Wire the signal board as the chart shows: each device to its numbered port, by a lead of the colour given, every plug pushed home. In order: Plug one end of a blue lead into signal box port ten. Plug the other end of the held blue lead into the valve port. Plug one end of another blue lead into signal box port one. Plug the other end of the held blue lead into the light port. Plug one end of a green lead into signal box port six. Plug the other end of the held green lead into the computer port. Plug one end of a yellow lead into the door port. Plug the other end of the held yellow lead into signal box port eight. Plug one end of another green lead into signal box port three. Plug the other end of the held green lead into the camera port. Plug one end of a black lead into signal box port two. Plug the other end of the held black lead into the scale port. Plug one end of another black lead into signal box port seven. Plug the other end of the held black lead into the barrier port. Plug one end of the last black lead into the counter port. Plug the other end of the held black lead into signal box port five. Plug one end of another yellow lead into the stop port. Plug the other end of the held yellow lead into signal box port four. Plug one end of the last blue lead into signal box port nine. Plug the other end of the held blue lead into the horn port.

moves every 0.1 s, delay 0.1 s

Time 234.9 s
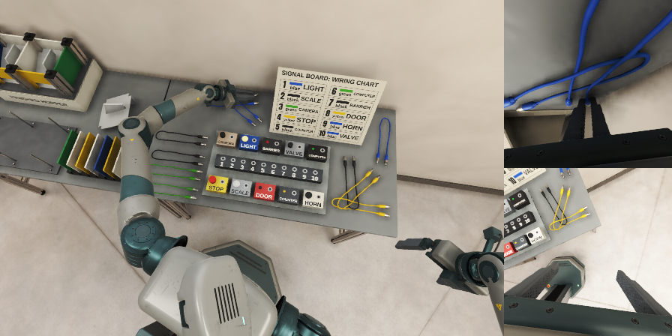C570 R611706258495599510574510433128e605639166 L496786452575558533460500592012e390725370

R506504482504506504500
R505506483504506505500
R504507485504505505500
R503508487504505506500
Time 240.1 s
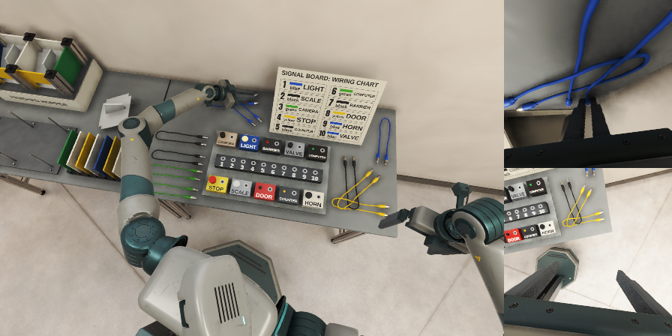C570 R600697275499600500587501450128e625656198 L496786452575557533460500592012e389725370

R500498499500500499500
hold
hold
hold
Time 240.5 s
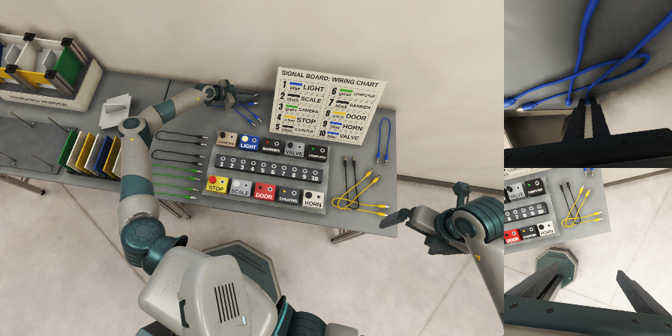C570 R600697275500600500587500450128e624656198 L496786452575557533460500592012e389725370

hold
R499499499
R498499498
hold
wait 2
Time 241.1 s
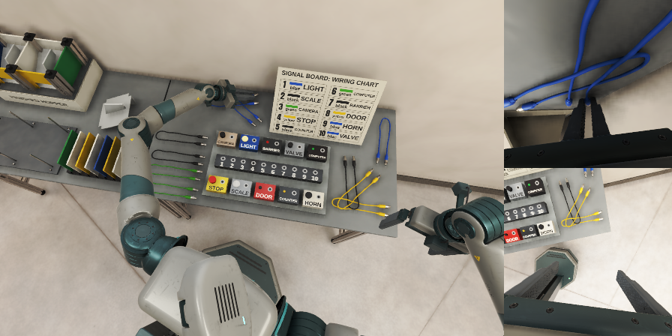C570 R600697274500600500587500450128e624656198 L496786452575557533460500592012e389725370

L499499500
L499494499
L499486498
L497473496
L493462493
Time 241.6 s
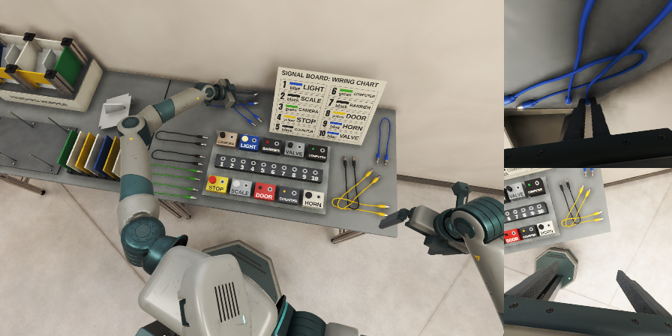C570 R600697275500600500587500450128e624656198 L496784452575558533460500592012e389724370

L485453490501502500500
L476448487501504501500
L466446484502506502500
R498499500500500500472 L459444482502508503500
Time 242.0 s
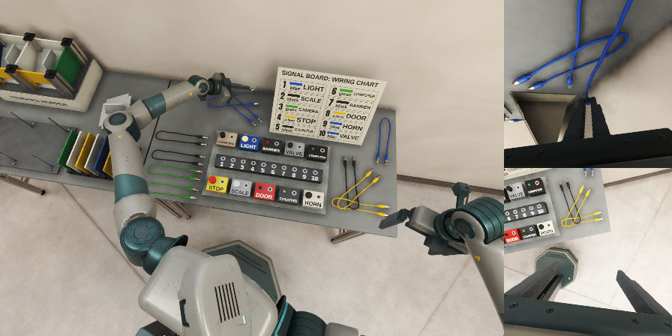C570 R600697274500600500587500450128e624656198 L491770449575558532461499592012e382716369

R493501505501498500500 L454445480503510504500
R485504512503496501500 L452445480503511505500
R474509522505493501500e499493516 L451445480504512505500
R465514530507490502500e499493520 L451445480504511505500e469475482
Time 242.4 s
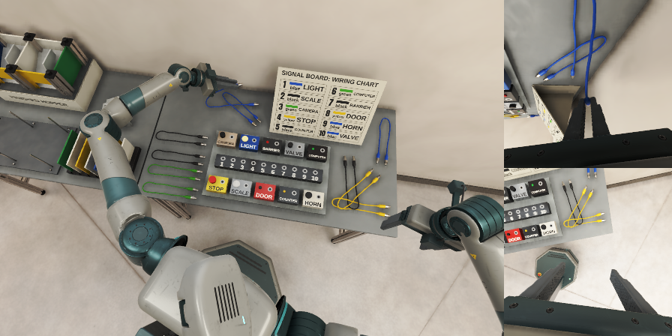C570 R597697277500600501588501452100e624655199 L476752444575560527471494595012e368707364

R457517536509488502500e499492525 L452445481505511504500e471476483
R452518540511486502500e499493529 L455445481505511504500
R450518542512485502500e499494533 L461446482505511504500
R449519543513485502500e498495536 L469446484505511505500
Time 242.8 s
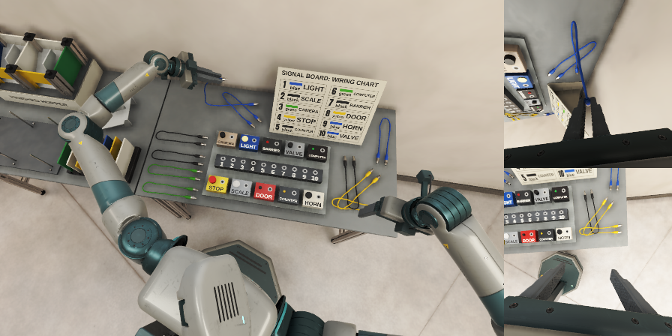C570 R584703289497599510593506464100e624653206 L461735438575563522483487598012e358699358

R449519544513485501500e498496538 L480445487505511505500
R449519544513485501500e497497541 L489445490505511505500
R449519544514485500500e495497543 L495445492506510504500
R449519543514485500500e493498545 L498445493506510504500
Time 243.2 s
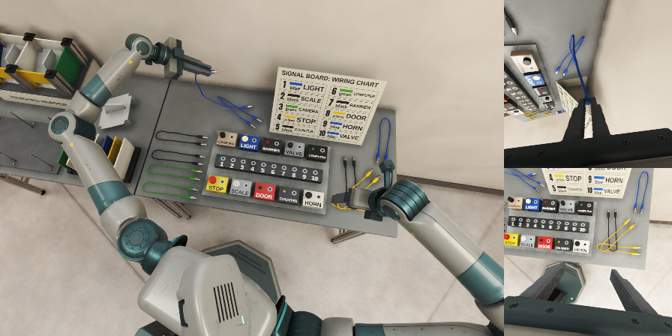C570 R568709303494597523598510481100e623651218 L454718434574565516495481598012e355694356

R449519543514485500500e491499547 L500446492507510504500
R449519543514485499500e490500550 L500445492507510504500
R449519543514485499500e487502553 L500446492508510504500
R449519543514485498500e485503555 L500446493508510504500
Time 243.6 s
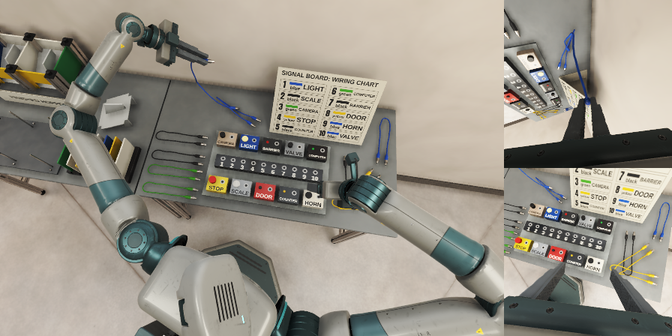C570 R551716318491593535599510499100e620649233 L454701432573567513507474596012e359688359

R449519543514486498500e482505556 L500446493508510504500
R449519542514486497500e480507557 L500445493508509504500
R451518540514487497500e478509555 L499445493508509503500
R454516537513488497500e477511552 L499445493508509503500
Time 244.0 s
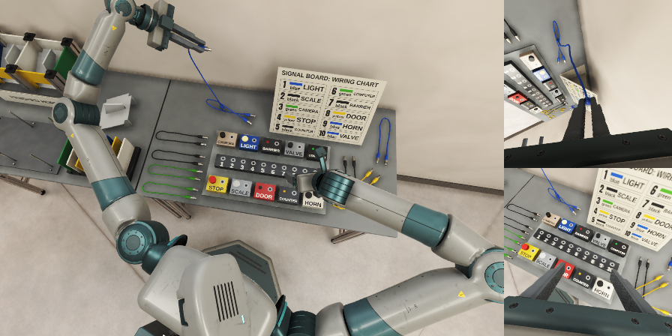C570 R535722332487588546599506516100e614650251 L454684431571569511519466592012e364681362

R462513531511491498500e480511543 L499446493509510503500
R471510524508493498500 L500446493509509503500
R482506515 L500447493509509503500
L500448493509508502500
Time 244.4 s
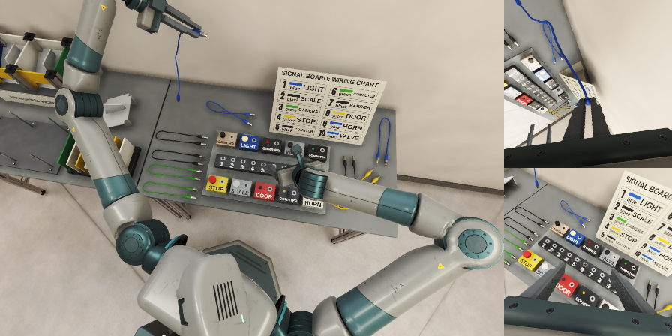C570 R523727342485583554597501526100e608652266 L453667429570571510529458586012e371672364

L499454493508508502500
L499461494507506501500
L499470495505505501500
L500478497504503501500
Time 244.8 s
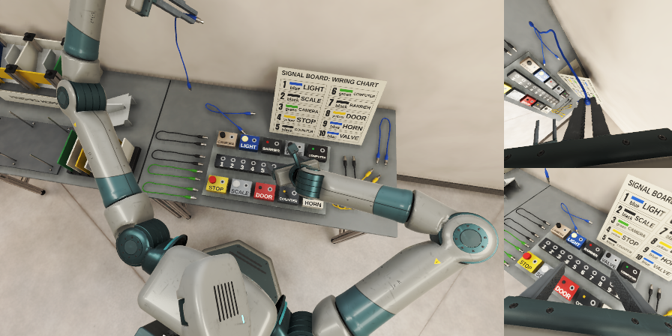C570 R522727343485582555596500527100e606653269 L453653428570571511537452579012e377663365

hold
L501493498
hold
hold
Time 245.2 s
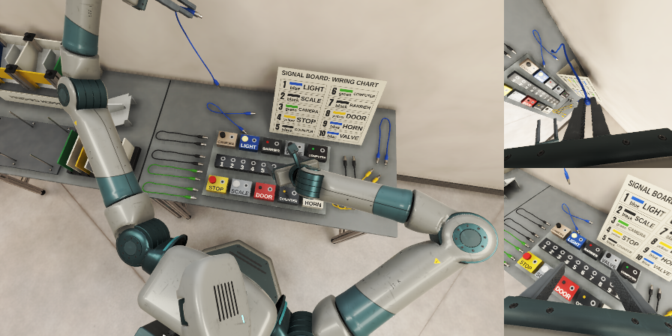C570 R522727343484582555596500527100e606653269 L453649428569571511539450577012e380660365

hold
hold
hold
R501499498
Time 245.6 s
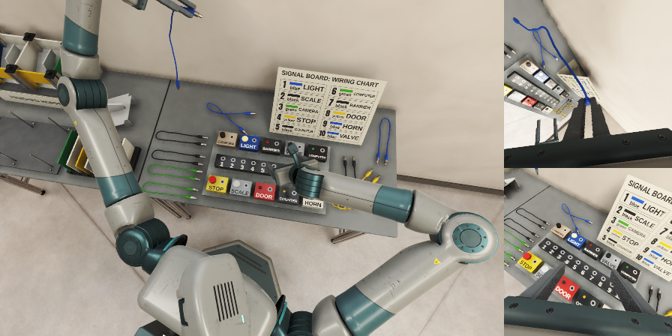C570 R522727343484582555596500527100e606653269 L453648428569571511539450577012e380660365

R502499498 L501499497
hold
hold
hold
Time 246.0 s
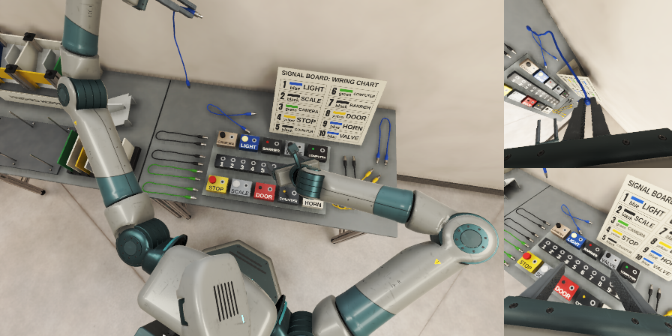C570 R522727343484582555596500527100e606653269 L453649427569571511539450577012e380660365

hold
hold
hold
hold
